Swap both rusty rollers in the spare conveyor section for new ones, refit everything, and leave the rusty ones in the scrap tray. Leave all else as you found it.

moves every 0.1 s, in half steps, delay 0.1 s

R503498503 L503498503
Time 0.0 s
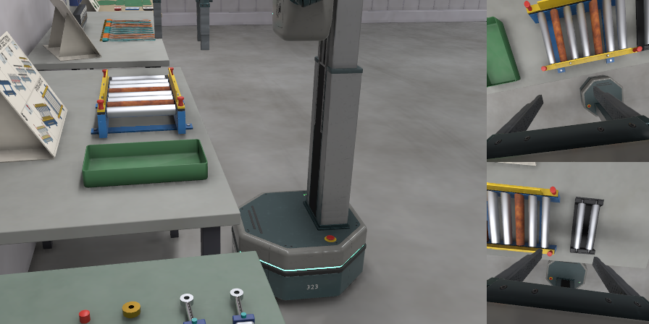C523 R430582739500600500485500599128e435530822 L475575656500600500485500599128e549492616

B500502500
B501507500
R502498501 L502498501 B502514501
B504521501
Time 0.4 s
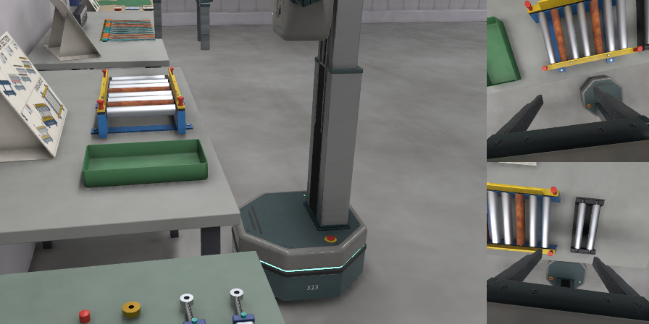C523 R430582737500600500485500599128e435530819 L476574654500600500485500599128e549492613

B505529502
B506536502
B507542502
B508547502
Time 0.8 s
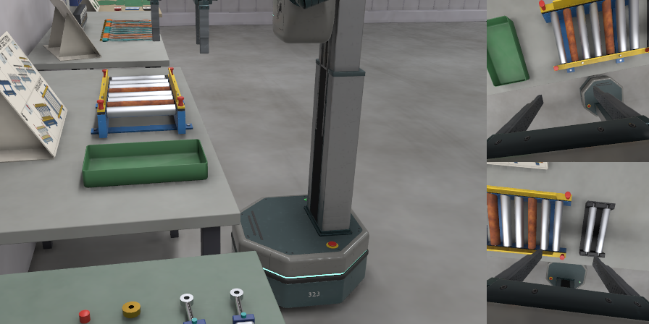C523 R430582721500600500485500599128e434530804 L476575639500600500485500599128e550492599

B508552503
B509557503
B510561503
B510565503
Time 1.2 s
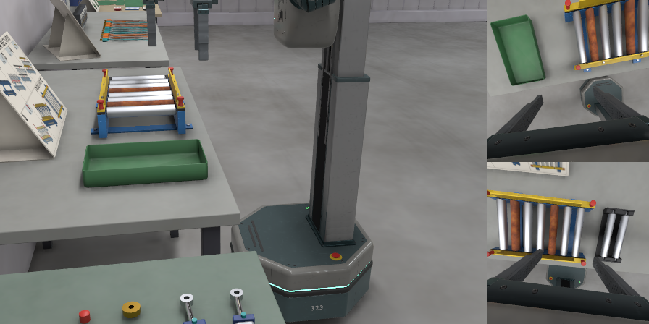C523 R430582700500600500484500599128e434530787 L477575618500600500484500599128e551492582

B510567504
B511568504
B511569504
B511570503
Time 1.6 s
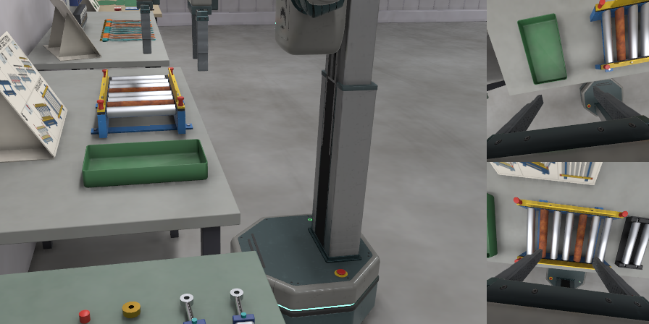C523 R431582671500600500483500599128e433530758 L478575589500600500483500599128e553492555

B511569503
B511567504
B510565504
B510562503
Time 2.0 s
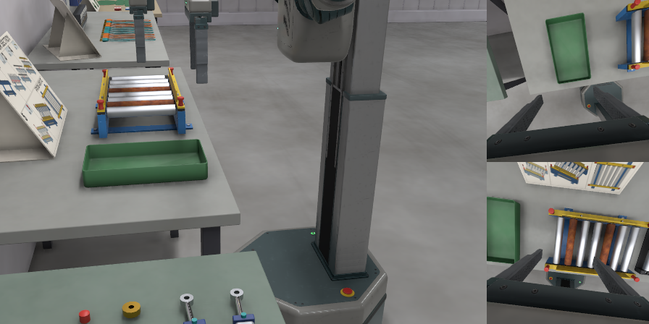C523 R432582641500600500482500598128e433530728 L480575560500600500482500598128e554492526

B510558503
B509554503
B508549503
B507543502
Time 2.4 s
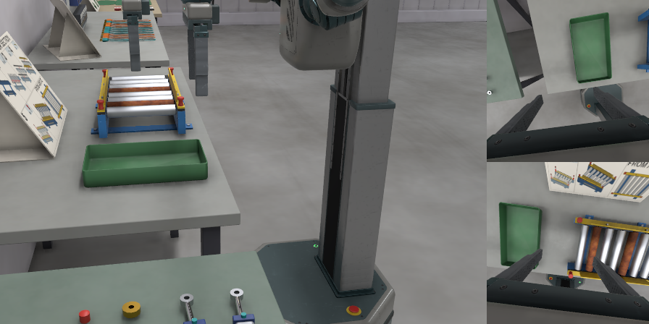C523 R432582616500600500481500598128e433530703 L481575535500600500481500598128e556492501

B506536502
B505530501
B503523501
B502516501
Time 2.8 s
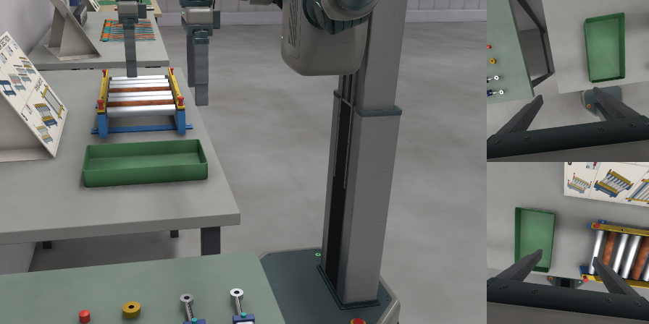C523 R433582601500600500481500598128e434530686 L482575520500600500481500598128e557491486

B501509501
hold
hold
hold
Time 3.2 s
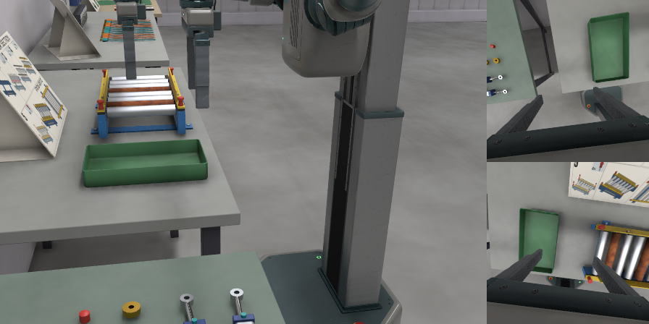C523 R433582597500600500481500598128e434530681 L483575517500600500480500598128e558491481

hold
hold
E498500
E482502
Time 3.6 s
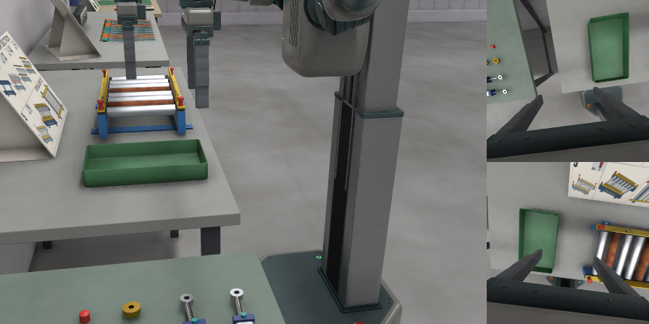C523 R433582597500600500480500598128e434530681 L483575517500600500480500598128e558492481

E453504
E417507
E387509
E371511
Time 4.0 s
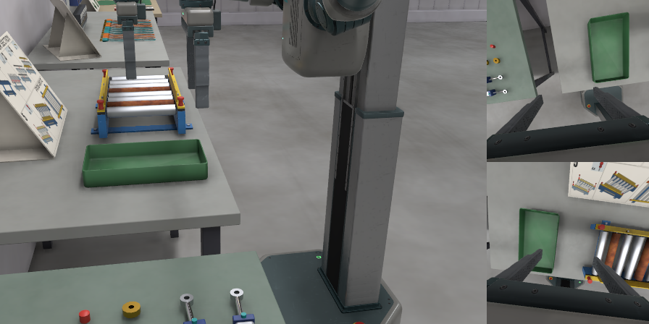C523 R433582597500600500481500598128e434530681 L483575517500600500480500598128e558492481

E373511
E393509
E427506
hold
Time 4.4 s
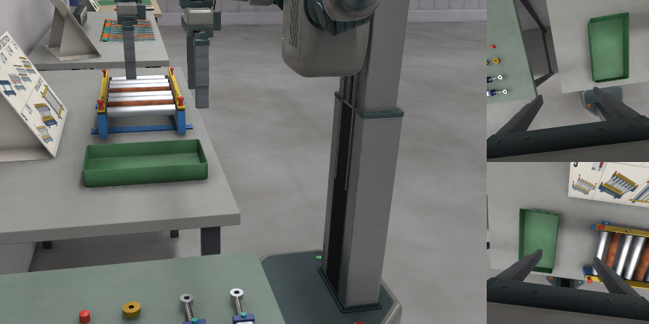C523 R433582597500600500481500598128e434530681 L483575517500600500480500598128e558492481

hold
hold
hold
hold
hold
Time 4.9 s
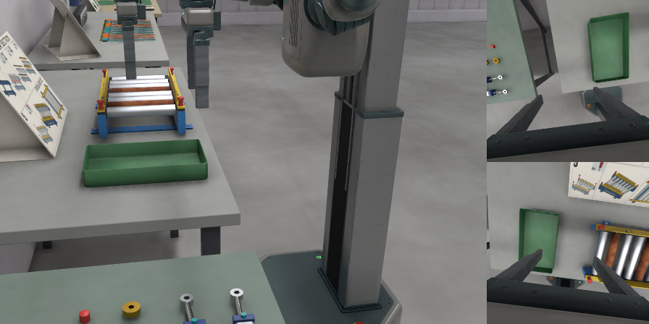C523 R433582597500600500481500598128e434530681 L483575517500600500480500598128e558492481

R513504519500522500460e499482516 L521498488
R527510536500542500460e499474534 L544498471
R538514549500560500460 L569498451
R542514551500562500500 L582496440
R537512545500556500500 L578496442
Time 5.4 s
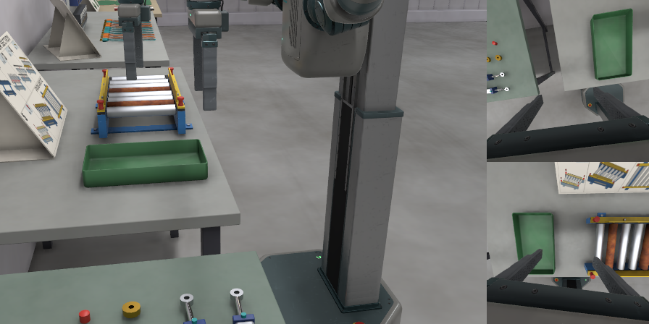C523 R436584602500600500499500600128e434526686 L488575513500600500480500598128e566499478

R529512538500546498460 L565498451
R522512530500538498460 L551500462
R520510529500534498474 L546500467
R520508529500532500500e499504514 L544500469e498638494
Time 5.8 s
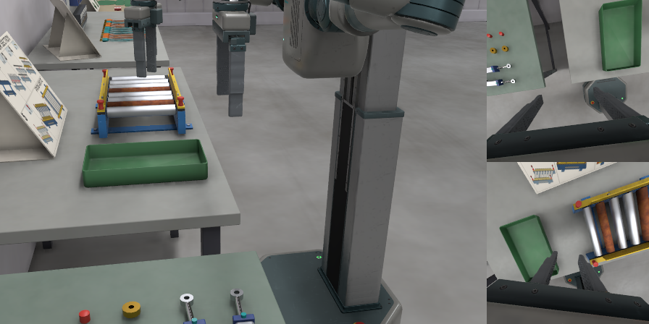C523 R442586608500600500529500596048e433527693 L499574504499600501480499598128e577524473

R524508528500534500500e499502520 L542500473e504592502
R524508530500536500500 L540500475e522538504
R526510532500538500500 L539502479e527514506
R527508534500540500500 L531496482e528500504
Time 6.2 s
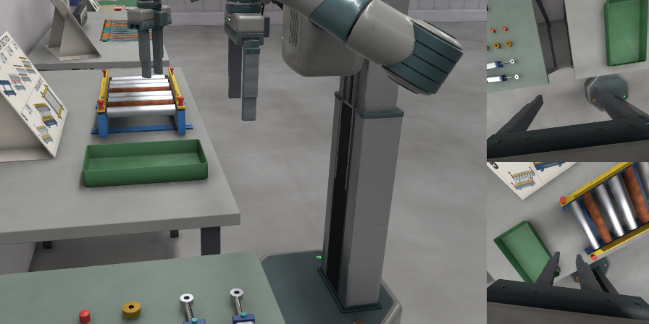C523 R445588612500600500548500588041e433527697 L505575499499600501481499598128e578544472

R531512540500550500500 L519496487e518492503
R538518549500562500500
R544520557500570500500 L504498500
R547522561500574498500
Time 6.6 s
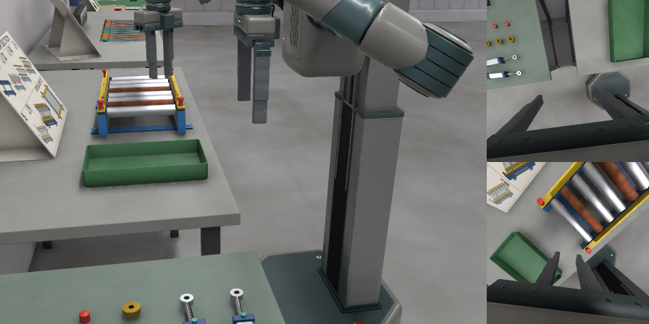C523 R450590619499600500570500571041e433528702 L509575496500600501480499598128e582545473

R547534561500574498500
R544550557500572498500
R533568544500556500500
R522576528500536500500
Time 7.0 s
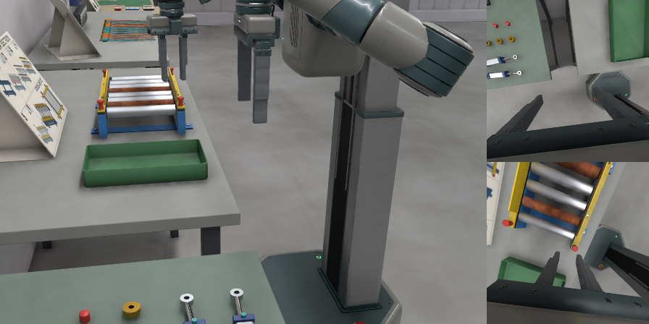C523 R458595628500600500593500536041e434531710 L509575496500600500480500598128e582545473

R511570513500518500500
R506556506
R502534504
hold
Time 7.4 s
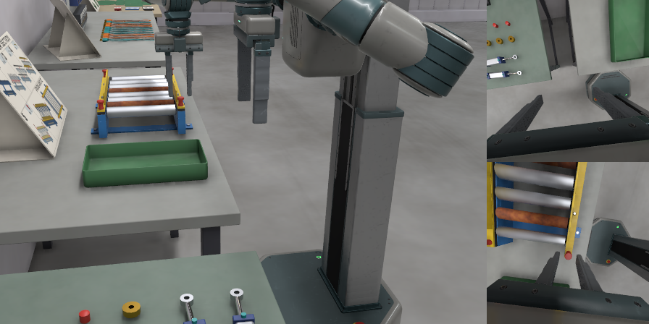C523 R460607631500600500598500520041e434539712 L509575496500600500480500598128e582545473

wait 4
L502496504
R502496504
L504494506
L504496504
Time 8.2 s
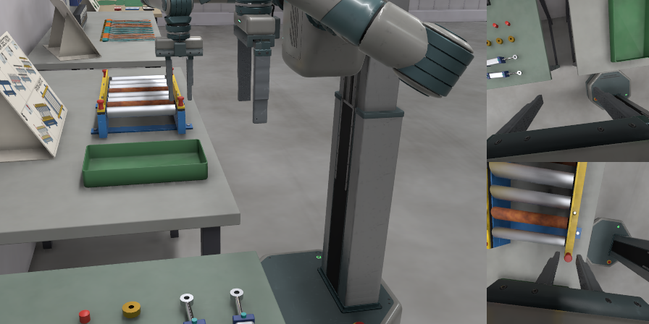C523 R460610632500600500598500520041e434540712 L509575496500600500480500598128e582545473

hold
hold
hold
R502500502500500500460
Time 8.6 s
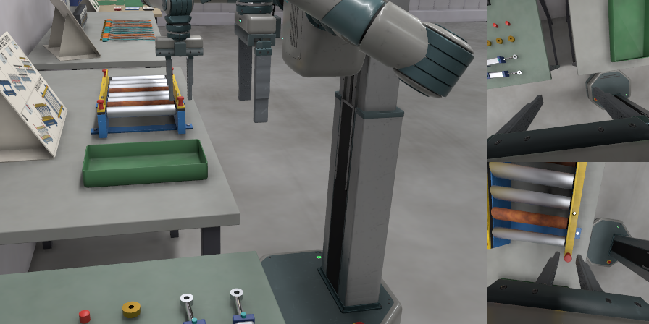C523 R460609632500600500598500520041e434540713 L509574496500600500480500598128e582545473

hold
hold
hold
R502488502
R502468502
